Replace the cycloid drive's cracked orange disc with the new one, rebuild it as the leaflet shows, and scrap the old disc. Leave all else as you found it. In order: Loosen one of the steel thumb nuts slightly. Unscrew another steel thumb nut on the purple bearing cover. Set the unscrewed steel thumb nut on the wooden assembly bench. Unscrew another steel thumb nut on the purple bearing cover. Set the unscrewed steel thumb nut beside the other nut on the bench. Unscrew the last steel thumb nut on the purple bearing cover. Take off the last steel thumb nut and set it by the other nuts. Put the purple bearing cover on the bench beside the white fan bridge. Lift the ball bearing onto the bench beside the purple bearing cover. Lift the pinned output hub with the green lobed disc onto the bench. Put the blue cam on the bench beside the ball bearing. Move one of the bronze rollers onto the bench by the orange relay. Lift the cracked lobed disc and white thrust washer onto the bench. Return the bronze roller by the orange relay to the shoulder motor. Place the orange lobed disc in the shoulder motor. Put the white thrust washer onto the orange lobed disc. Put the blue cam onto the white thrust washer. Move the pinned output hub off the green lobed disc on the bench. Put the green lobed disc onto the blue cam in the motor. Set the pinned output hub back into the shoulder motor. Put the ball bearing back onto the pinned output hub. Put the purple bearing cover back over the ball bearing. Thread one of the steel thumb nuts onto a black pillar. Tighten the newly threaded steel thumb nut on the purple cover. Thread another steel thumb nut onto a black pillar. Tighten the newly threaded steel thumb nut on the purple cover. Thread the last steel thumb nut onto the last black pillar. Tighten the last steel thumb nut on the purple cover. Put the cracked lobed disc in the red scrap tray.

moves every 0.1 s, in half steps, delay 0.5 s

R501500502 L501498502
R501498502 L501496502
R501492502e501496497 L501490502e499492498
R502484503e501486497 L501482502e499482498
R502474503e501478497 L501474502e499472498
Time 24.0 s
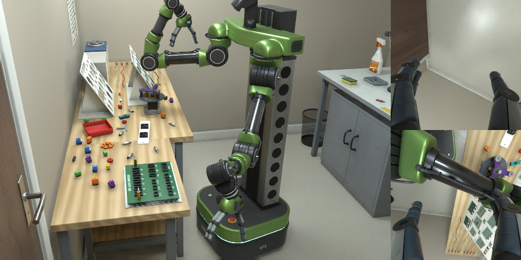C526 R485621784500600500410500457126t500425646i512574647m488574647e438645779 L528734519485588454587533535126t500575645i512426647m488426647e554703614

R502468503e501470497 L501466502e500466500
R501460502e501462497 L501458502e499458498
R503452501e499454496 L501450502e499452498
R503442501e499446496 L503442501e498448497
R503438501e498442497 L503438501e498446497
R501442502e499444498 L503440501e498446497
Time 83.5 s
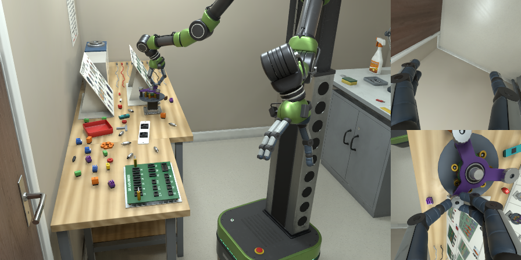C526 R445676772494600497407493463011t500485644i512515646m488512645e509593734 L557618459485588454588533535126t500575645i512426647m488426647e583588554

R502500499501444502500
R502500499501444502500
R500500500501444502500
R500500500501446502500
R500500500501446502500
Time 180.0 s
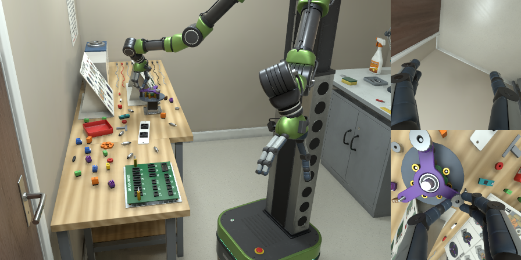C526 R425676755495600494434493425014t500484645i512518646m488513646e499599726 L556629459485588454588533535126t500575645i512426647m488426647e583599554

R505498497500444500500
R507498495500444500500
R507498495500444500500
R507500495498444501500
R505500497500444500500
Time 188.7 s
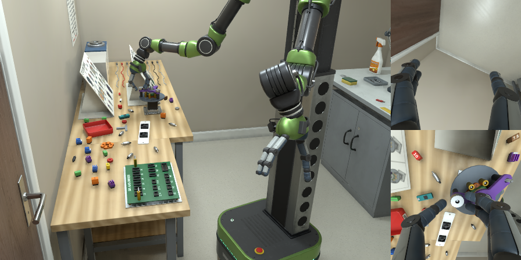C526 R425676753507600503592493538034t500474645i512525647m488525646e517611728 L557629459485588455588533535126t500575645i512426647m488426647e583598554

hold
hold
hold
Rt500504500i500496500m500497500
Rt500505500i500495500m500496500
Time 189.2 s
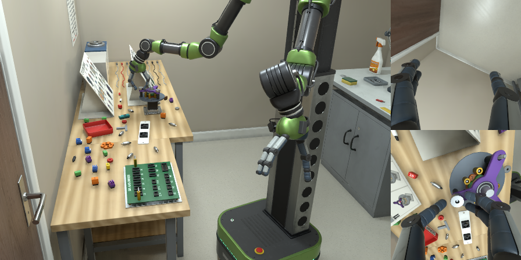C526 R425676753507600500600493500034t500474645i512525647m488525646e520613726 L557629459485588455588533535126t500575645i512426647m488426647e583598554

Rt500505500i500495500m500496500
Rt500505500i500495500m500496500
Rt500505500i500495500m500496500
Rt500505500i500500499m500496500
Rt500505500i500500499m500496500
Rt500499500m500496501
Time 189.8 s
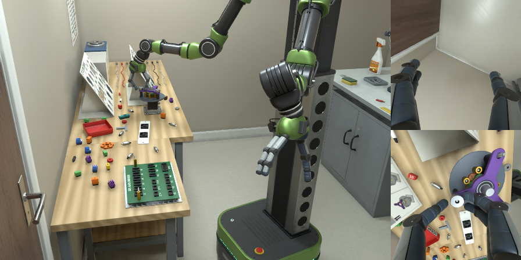C526 R425676753507600500600493498027t500477645i512522647m488522646e520613726 L557629459485588455588533535126t500575645i512426647m488426647e583598554

Rt500499500m500496501
Rt500502499i500499500m500501500
Rt500507498i500497499m500498498
Rt500510497i500494499m500495498
Rt500506498i500496499m500497499
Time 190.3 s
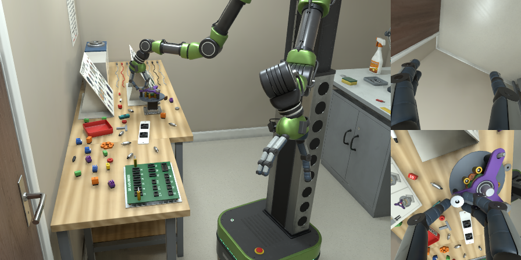C526 R425676753507600500600493498019t500483646i512521647m488517646e520613726 L557629459485588455588533535126t500575645i512426647m488426647e583598554

Rt500506498i500495499m500496499
Rt500507497i500494498
Rm500496498
R504498502
hold
Rt500508497i500494498m500496499
R504498502t500509497i500493498
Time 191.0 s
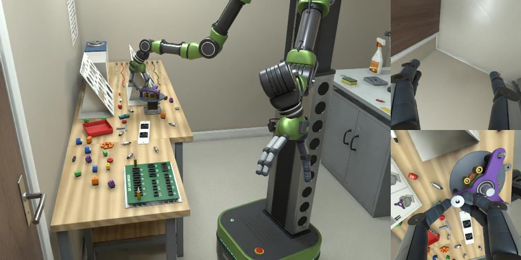C526 R425676753507600500600493498017t500484645i512520646m488515646e520613726 L557629459485588455588533535126t500575645i512426647m488426647e583598554

Rt500511497i500492498m500495499
Rt500511496
Rm500495498
R504498502500498500500i500492497
R504498502500490500500
R504498502500480500500
R504498502500468500500
R506498501500458500500
R506498501500450500500
R506498501500446500500
R504498502500444500500
R504498502500444500500
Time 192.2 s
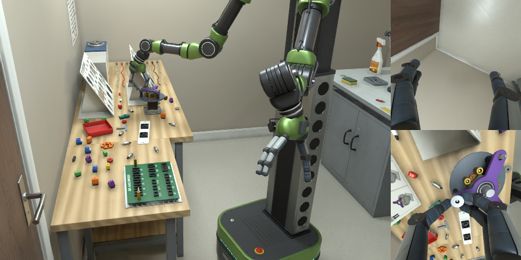C526 R425676753507600500600493503016t500484645i512520646m488514646e520613726 L557629459485588455588533535126t500575645i512426647m488426647e583599554

R504496502500444500500
R504498502500444500500
R503498501500444500500
R503498501500444500500i500491497m500497499
R504498502497444499500
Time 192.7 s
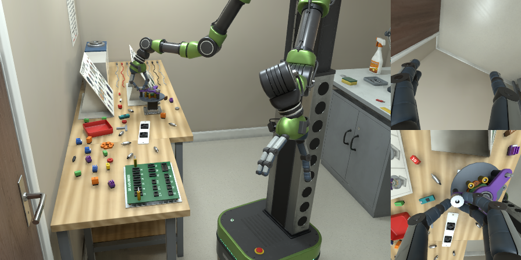C526 R425676753506600503592493539016t500484645i512520646m488513646e518612728 L557629459485588455588533535126t500575645i512426647m488426647e583599554

R504498502497444499500
R503498501500446500500
R501498502500446500500
R501498502500446500500
R501496502500444500500
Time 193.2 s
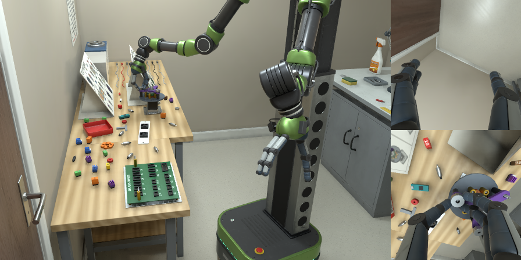C526 R426676753505600506567493574015t500485645i512520646m488513646e515609730 L557629459485588455588533535126t500575645i512426647m488426647e583598554

R501498502500444500500
R501498502500444500500
R501498502499444498500
R500498500499444498500
R500498500500444500500i500489496
